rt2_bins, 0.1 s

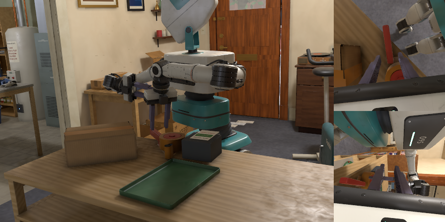R 258 -48 192, -42 89 -18, 9 24 97, 30. L 325 71 82, -5 -25 -97, -97 24 -1, 52. Base. Camera 1144 1340 517, -55 -80 -24, -82 57 -6

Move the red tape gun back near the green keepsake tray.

0 127 128 130 131 125 129 196 127 127 127 131 128 128 152 128 128 128
